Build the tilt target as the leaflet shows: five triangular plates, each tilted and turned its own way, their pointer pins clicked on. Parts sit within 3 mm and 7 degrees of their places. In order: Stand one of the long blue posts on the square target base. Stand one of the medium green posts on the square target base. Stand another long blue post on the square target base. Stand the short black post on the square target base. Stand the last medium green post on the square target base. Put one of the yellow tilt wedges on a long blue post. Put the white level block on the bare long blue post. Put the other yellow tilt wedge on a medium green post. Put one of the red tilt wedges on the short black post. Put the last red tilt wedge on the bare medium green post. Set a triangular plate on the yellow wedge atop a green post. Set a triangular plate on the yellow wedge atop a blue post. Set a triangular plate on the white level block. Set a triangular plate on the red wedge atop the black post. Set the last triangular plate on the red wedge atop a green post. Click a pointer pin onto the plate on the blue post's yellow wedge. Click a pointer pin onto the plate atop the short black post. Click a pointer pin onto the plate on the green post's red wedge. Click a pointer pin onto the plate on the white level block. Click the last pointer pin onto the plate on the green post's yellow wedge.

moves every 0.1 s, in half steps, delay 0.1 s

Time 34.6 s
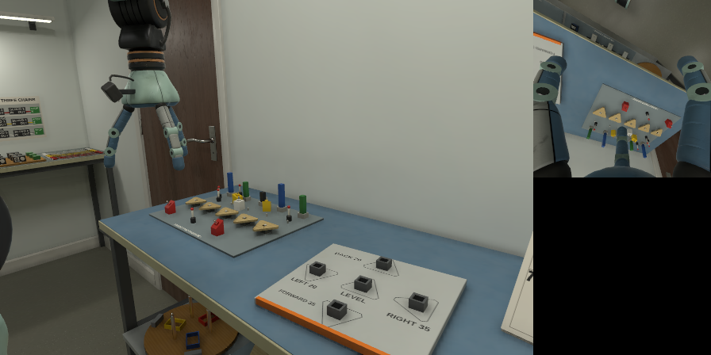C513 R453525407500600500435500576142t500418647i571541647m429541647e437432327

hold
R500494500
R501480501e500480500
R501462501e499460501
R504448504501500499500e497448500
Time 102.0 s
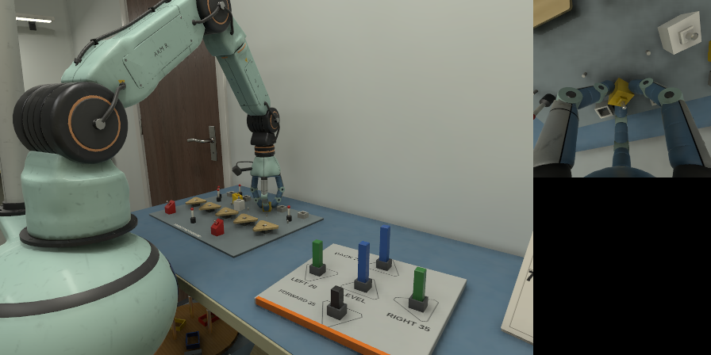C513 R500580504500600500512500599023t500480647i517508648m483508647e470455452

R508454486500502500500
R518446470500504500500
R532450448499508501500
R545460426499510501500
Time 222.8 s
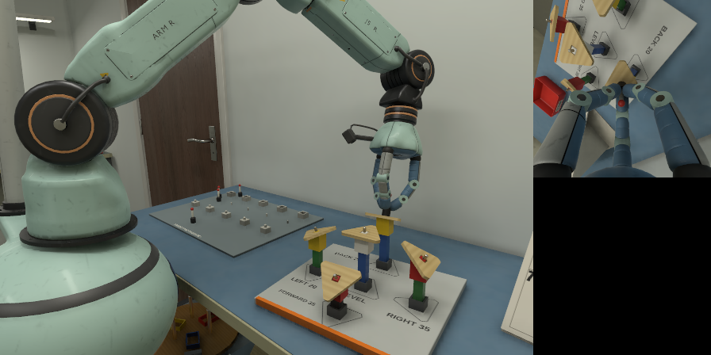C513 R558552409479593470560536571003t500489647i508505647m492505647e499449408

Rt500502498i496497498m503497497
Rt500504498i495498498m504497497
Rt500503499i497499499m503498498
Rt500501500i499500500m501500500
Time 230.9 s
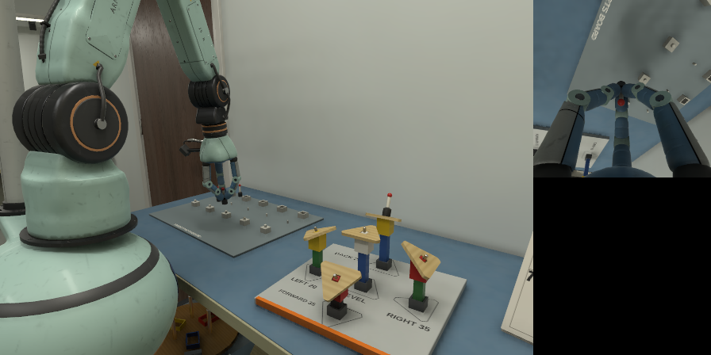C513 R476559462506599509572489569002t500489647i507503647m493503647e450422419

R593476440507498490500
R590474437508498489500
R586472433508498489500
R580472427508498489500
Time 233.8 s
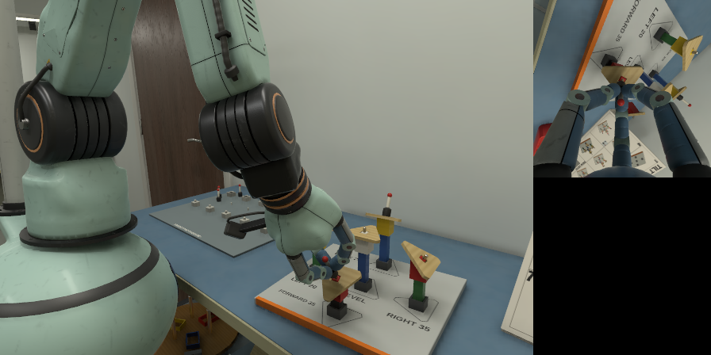C513 R522559365538581544552442562002t500489647i507504646m493503647e473428361

hold
hold
R500500500
hold
hold
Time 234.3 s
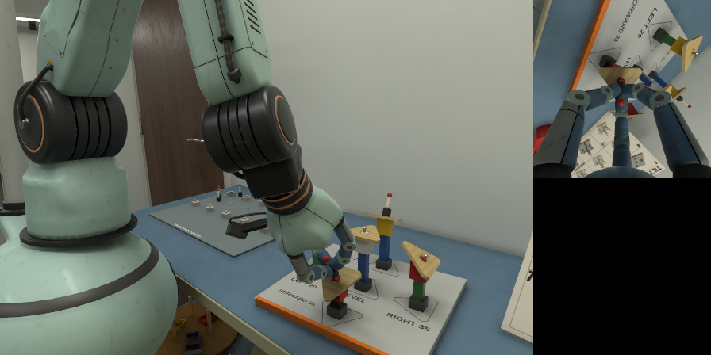C513 R523560366538581544552442562002t500489647i507504646m493503647e474429362

R500502500
R501504501
R501506501
R501506501
hold
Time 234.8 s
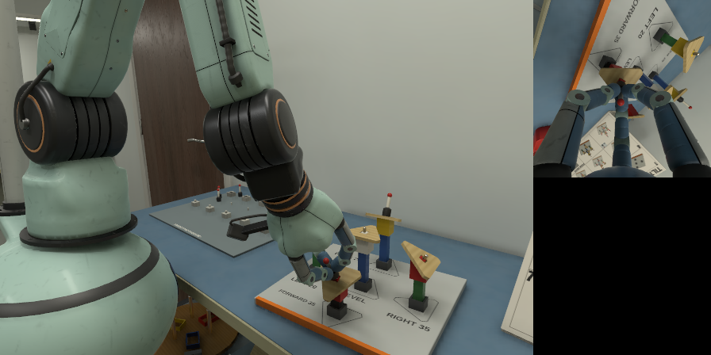C513 R523561367538581544552442562002t500489647i507504646m493503647e475429361

hold
hold
R504504504497500503500
R509506508493500504500
R509506511492500506500
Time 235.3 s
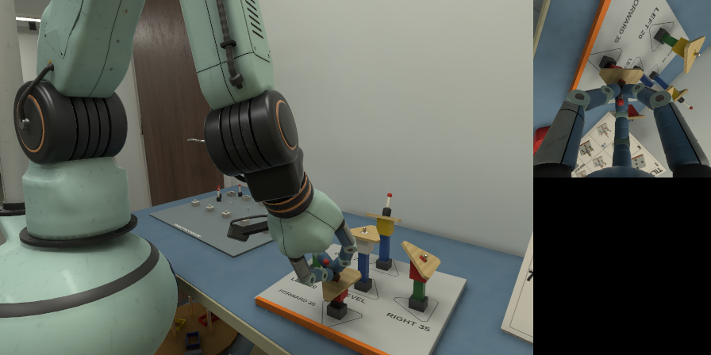C513 R523561367538582544552442563002t500489647i507504646m493504647e475429362

R509508511493500507500t500503499i499500500m501500499
R507510510t500505499
R507512507497500503500t500506499i500500501m501501500
R507510507497500503500t500506499i500499501m502500500
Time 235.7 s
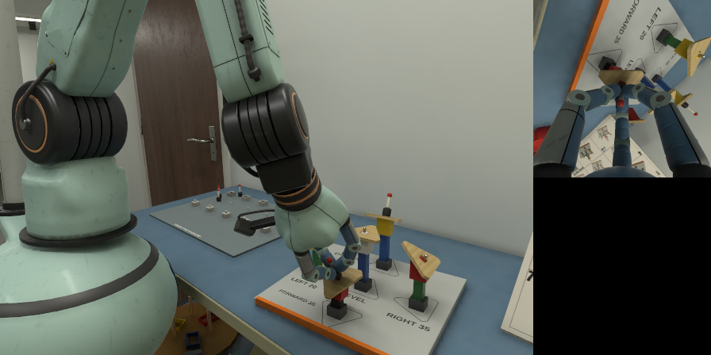C513 R525562368535585540554447565003t500490647i507505647m492505647e476429365

R504508507i499497500m503498499
R503508506t500503498i499495500m503496499
R504508504501500499500
R501506501506500497500
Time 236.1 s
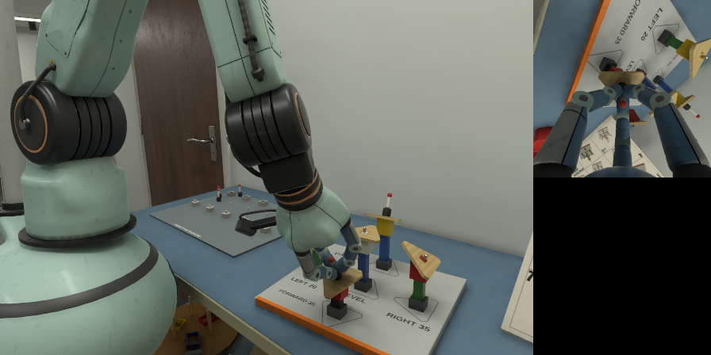C513 R525562369534586538555449566002t500491647i507505647m492506647e476429366

R497506497508500494500
R497504494510500493500t500499500i500499499m501499499
R496500493507500493500t500499499i499499497m502498498
R497496494i500499497m502497498
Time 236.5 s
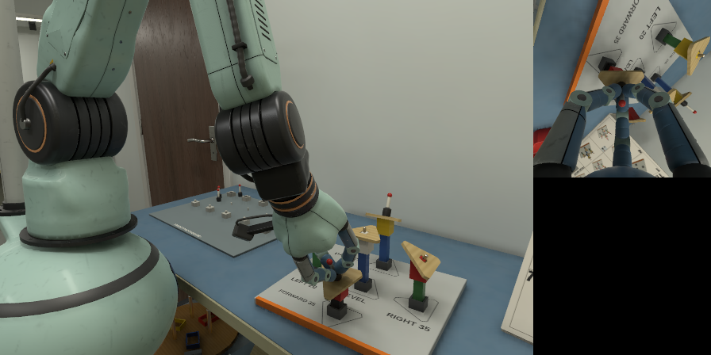C513 R524562368537582543553443563003t500490647i508505648m492505647e476430362

R497494497t500502498i498498496m503497497
Rt500504498m504497497
R499500499t500505499i496498499m504497498
hold
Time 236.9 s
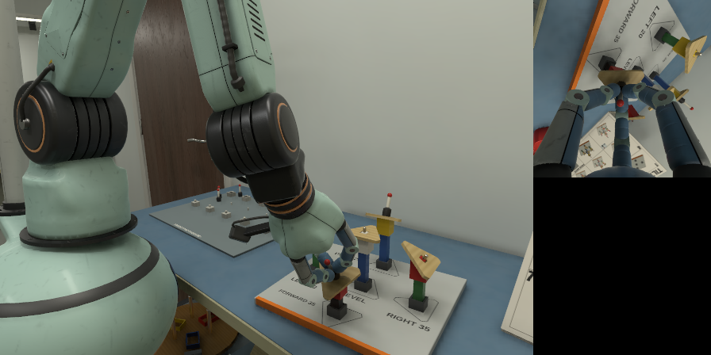C513 R524561367539581544552442562003t500489646i508504645m493504646e476430361

hold
hold
R501500501
R501502501
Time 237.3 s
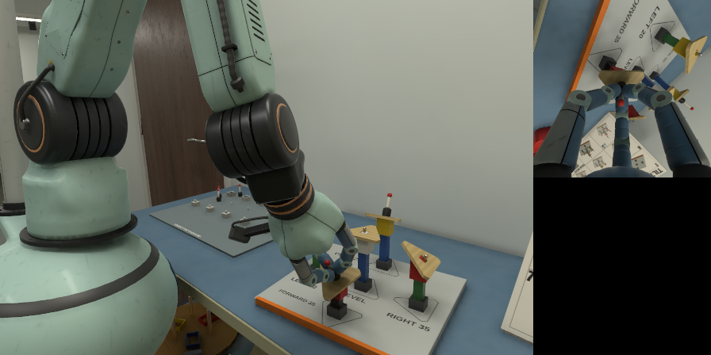C513 R524561367539581544552442562003t500489647i507504646m492504647e476430361

hold
R500502500
hold
hold
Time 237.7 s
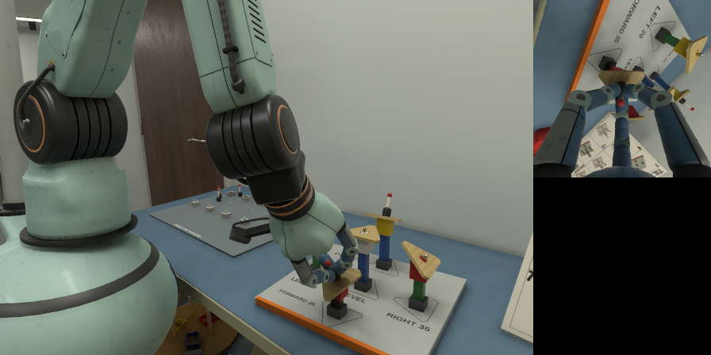C513 R524562367539581544552442562003t500489647i507504646m492504647e476430361

Rt500501500i500500501m501500500
Rt500501500i499500500m501500500
Rt500499500i501500500m499500500
Rt500497499i502501499m497501499
Rt500495499i505502499m496502499
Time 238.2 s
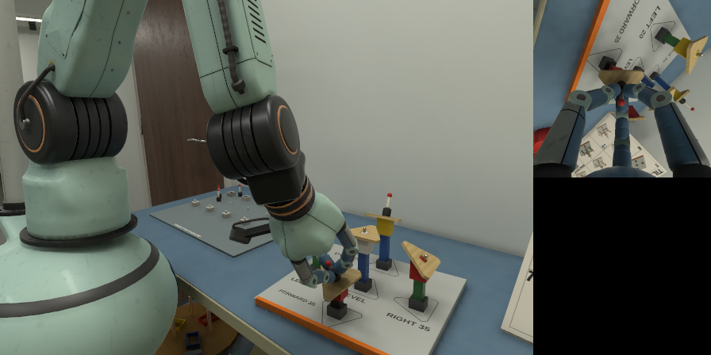C513 R524562367539581544552442562004t500489648i508505647m492505647e476430361

Rt500486499i512507500m487507500
Rt500489500
Rm492505500
Rt500499500
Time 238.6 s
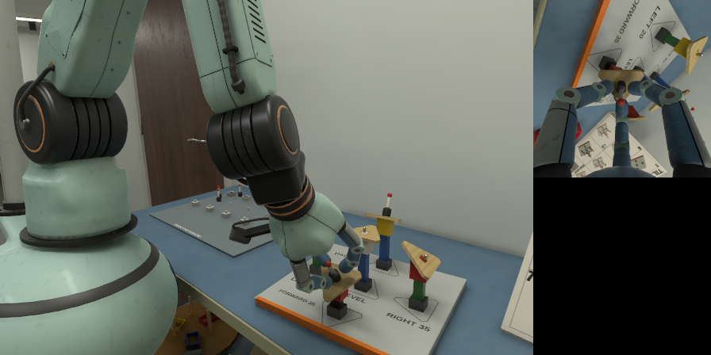C513 R524562367539581544552442562026t500477647i517510646m482510647e476430361

R500490500
R500476500
R500458503
R499440504
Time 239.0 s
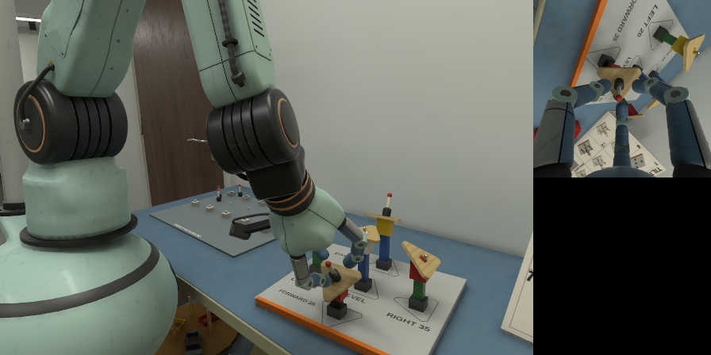C513 R524559367539581544552442562032t500476647i520512647m479512646e474428362

R500430523500500503500
R500432551499500504500
R500444579496500504500
R499462598496500504500
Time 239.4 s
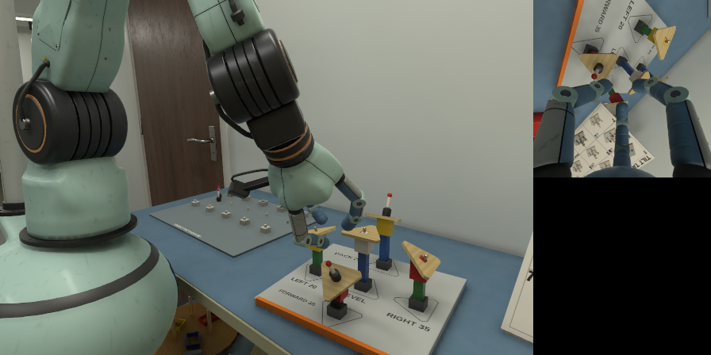C513 R524546372537582543553443563032t500476647i520512647m479512646e462421373

R502478603494500506500
R506488602496500507500
R506496605496502507500
R506502607494502506500
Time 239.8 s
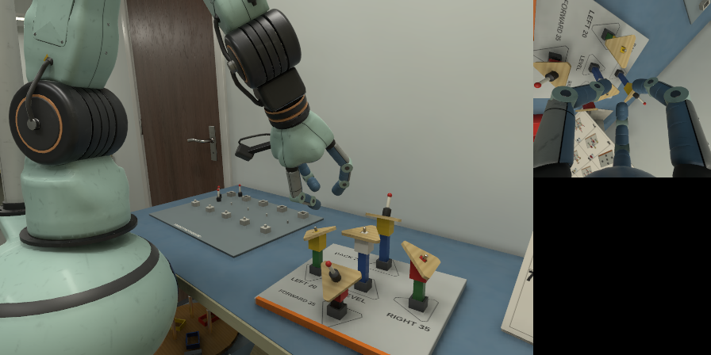C513 R524540394534586539556448565032t500476647i520512647m479512646e453417385

R505508609494500506500
R503510610496500507500
R505512609496502507500
R505516606496502507500
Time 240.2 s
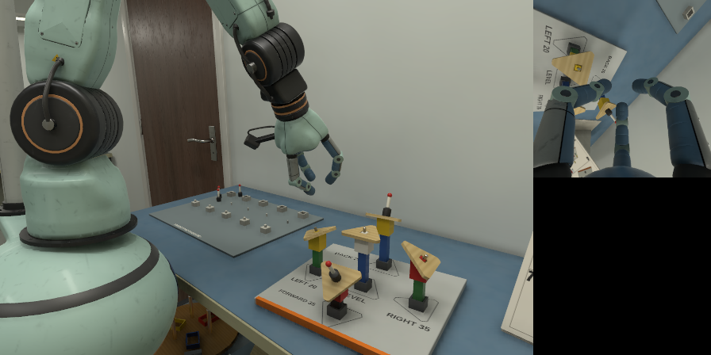C513 R525541417530589534559454567032t500476647i520512647m479512646e453417392

R505516606494500506500
R502516609494500506500
R498516607494502506500
R492516605496502507500
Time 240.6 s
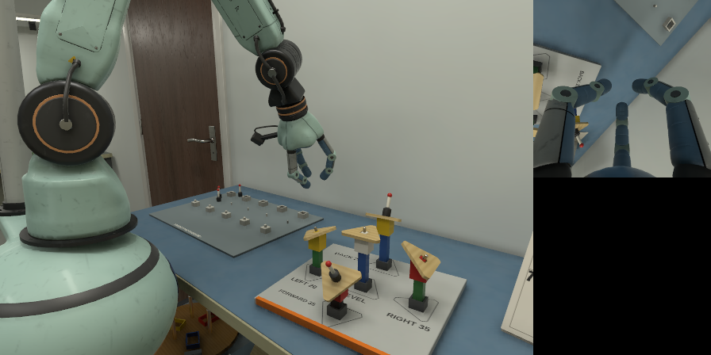C513 R526545441526592529562461568032t500476647i521512647m479512646e459420401

R489514605494502509500
R486514605494502509500
R478516605493502507500
R469518605493502507500
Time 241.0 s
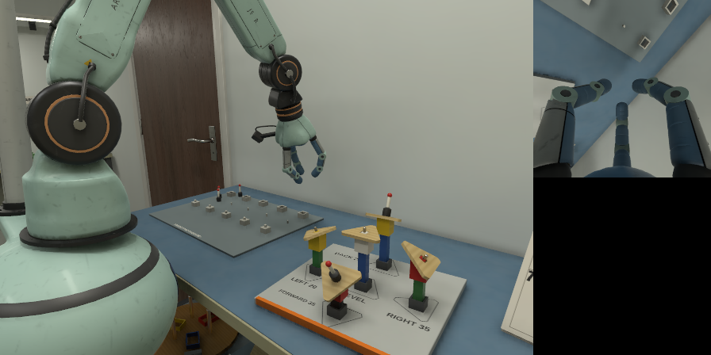C513 R524548463521595524565468569032t500476647i521512647m479512646e464424413

R464518602493502507500
R459518598494504509500
R455516594494504509500
R448516589492502509500
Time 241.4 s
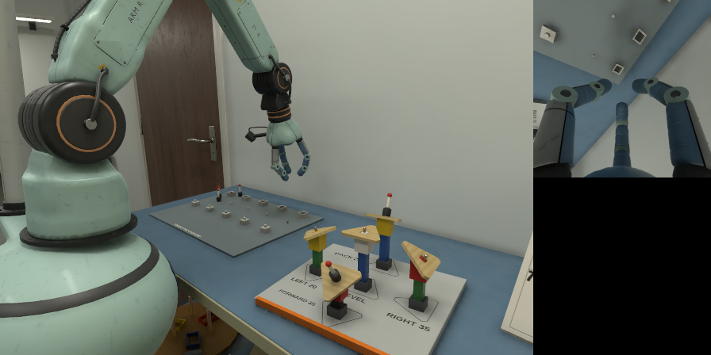C513 R516552485516597518568476569032t500476647i521512647m479512646e465431426

R441516588492500509500
R435516585493502510500
R434516584493502510500
R434516581493502507500
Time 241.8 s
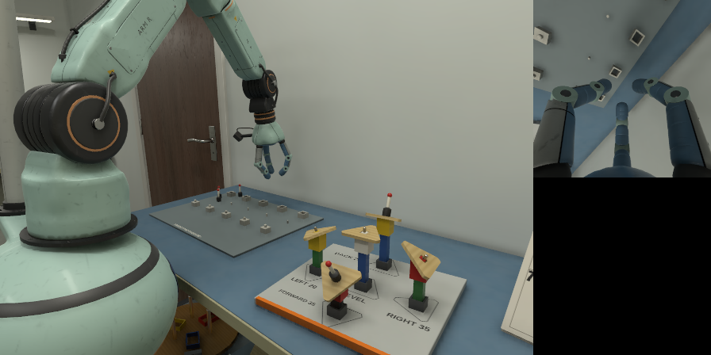C513 R504556504510599511570485570032t500476647i521512647m479512646e463438439

R434518578493502507500
R433520580492502509500
R434520581492502509500
R435520585493502507500
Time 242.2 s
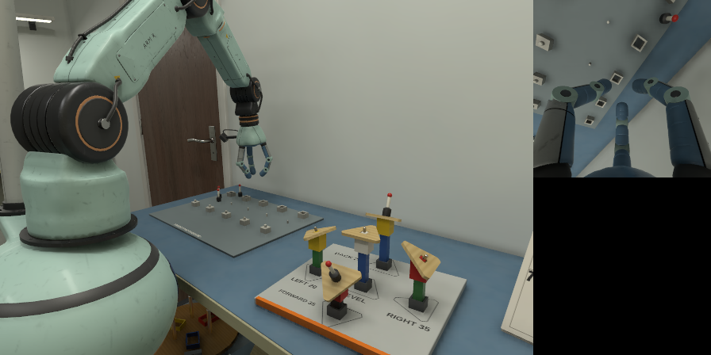C513 R489560522505600504572494569032t500476647i521512647m479512646e459448452

R442524581496502507500
R452528577
R471530558500500503500
R487532533
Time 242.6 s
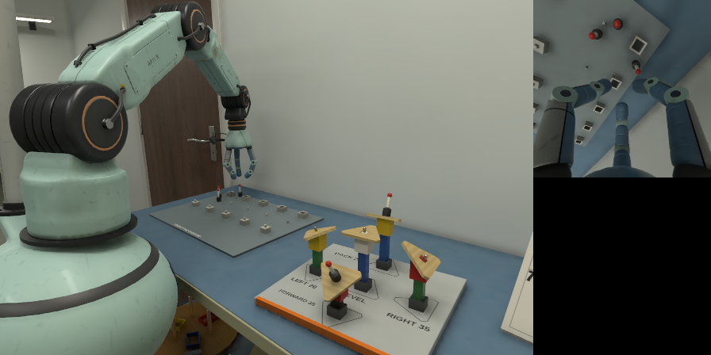C513 R477565539500600500573500568032t500476647i521512647m479512646e455463464

R496524513
R500510503
hold
hold
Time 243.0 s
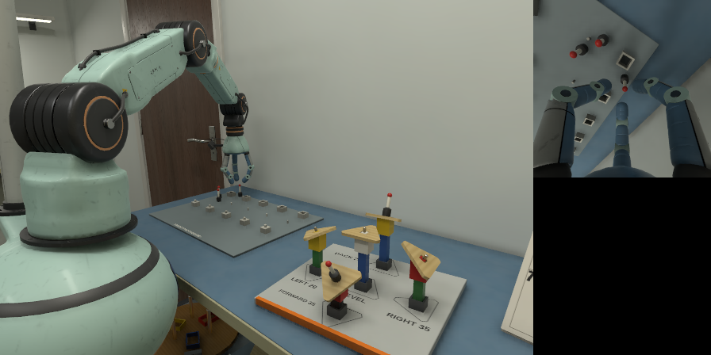C513 R475569544499600500573501568032t500476647i521512647m479512646e454470468

R500502500
R503508503
R506518503
R507528504
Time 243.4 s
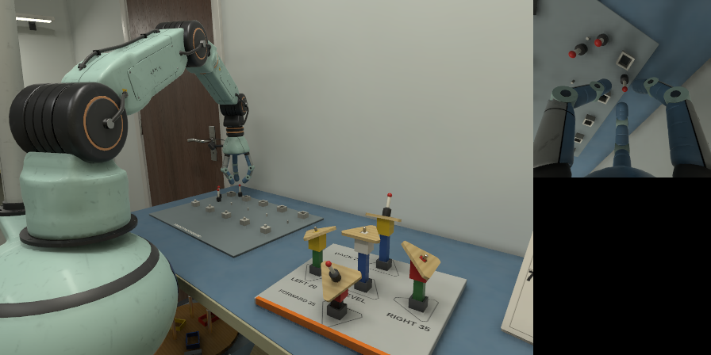C513 R475570544499600500573500568032t500476647i521512647m479512646e455470468

R504536504
R501534501
R500526500
R500514500
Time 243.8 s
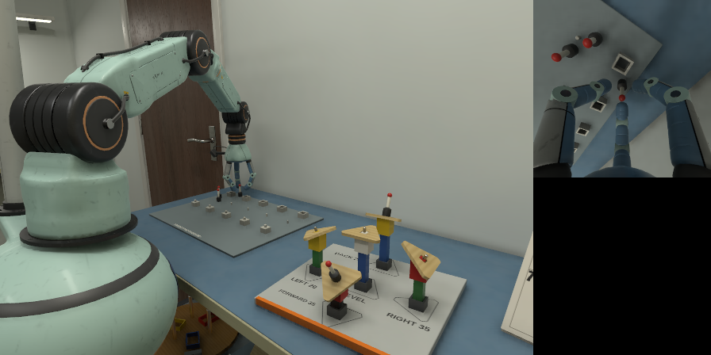C513 R476577544499600500573501568032t500476647i521512647m479512646e455475470

hold
hold
R500500500
Rt500509500i491495500m509495500
Rt500514500i491495501m509495501
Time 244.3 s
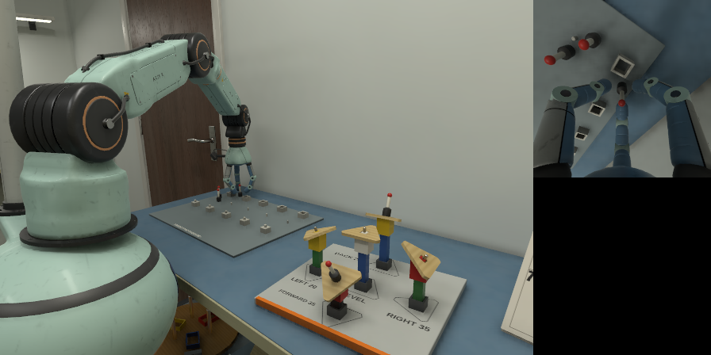C513 R476579544499600500573500568031t500476647i520512647m479512646e456476470

Ri491495501m509495501
Ri492495500m509495500
hold
Rt500501500i496498499m504498499
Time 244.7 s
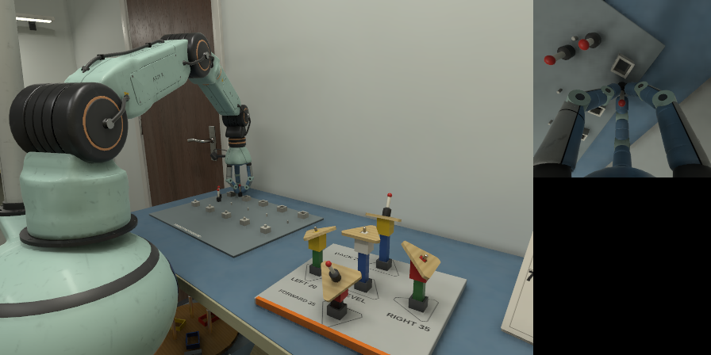C513 R476579544499600500573500568006t500489647i510506648m490506648e456476470

Ri497499499m503499499
Rt500502500i496498498m504498498
Rt500502499i494498496m505498496
Rt500503499i493497496m506497496
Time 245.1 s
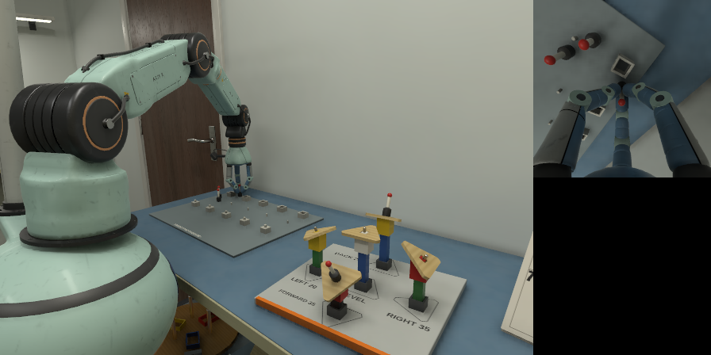C513 R476579544499600500573500568003t500490647i508504647m492505647e456476470

Rt500503498i493497495m506497495
Ri493497495m507496496
Ri492497495m508496496
R500498500
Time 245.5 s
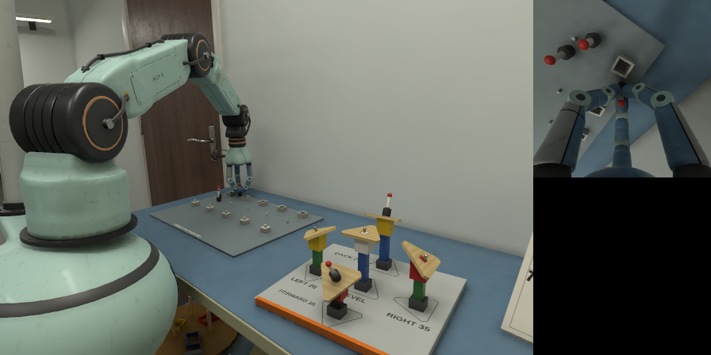C513 R476579544499600500573500568002t500490647i508504646m492504646e456476470

R501486501
R503470500
R506452494
R508442483
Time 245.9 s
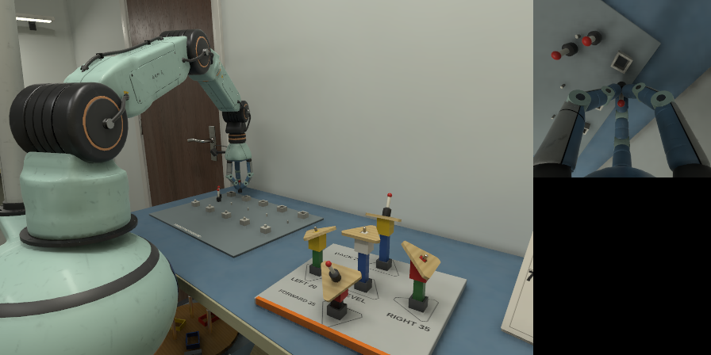C513 R477574544500600500573500568002t500490647i508504646m492504646e455474469

R522442457
R536452429500500503500
R546466411503498506500
R550478404504498507500
